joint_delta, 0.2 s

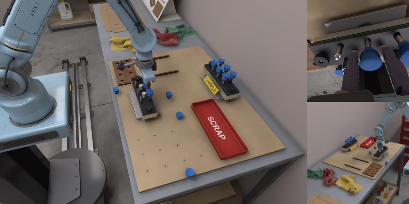R joints 0 35 2 118 -10 31 -4, 504 12 125, 0 0 -100, 0 -100 0, 34. Torso joints 530. Base. Camera 368 -617 683, 18 66 -73, 96 -27 -2

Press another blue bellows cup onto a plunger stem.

R496479500504496519498500 B500500500
